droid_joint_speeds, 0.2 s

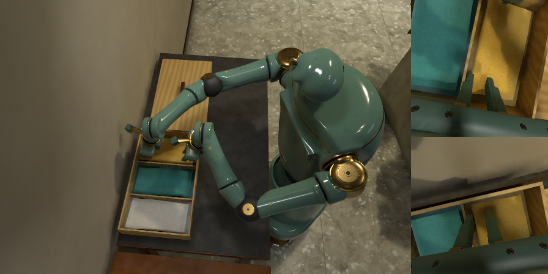R joints 94 7 -71 48 88 -106 91, 717 -118 863, 28 -13 -95, -32 -95 3, 22. L joints 83 3 -70 87 87 -113 93, 564 -66 864, 34 -15 -93, -32 -95 3, 22. Torso joints 211. Base. Camera 614 505 1958, -12 -50 -86, -97 23 0

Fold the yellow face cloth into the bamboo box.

[0.01, -0.02, 0.01, -0.05, -0.01, 0.02, -0.04, 0.93, -0.06, -0.02, 0.05, 0.04, -0.02, -0.09, 0.04, 0.93, -0.001, 0.000, 0.000, 0.00]
